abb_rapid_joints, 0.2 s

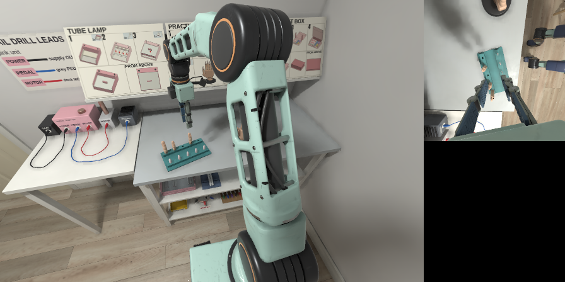R joints -4 31 14 80 -8 69 -89, 565 132 217, 0 0 -100, -95 -32 0, 38. Torso joints 305. Camera -1 121 663, 68 -12 -72, -18 -98 0
MoveAbsJ [-4.3,31.4,14.4,80.4,-8.0,69.4,-89.2], vmax, fine, tool0;
g_MoveTo 38.2;
Set_torso [305.2];

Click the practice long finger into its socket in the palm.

MoveAbsJ [-10.2,34.4,12.7,78.9,-7.7,67.6,-85.0], vmax, fine, tool0;
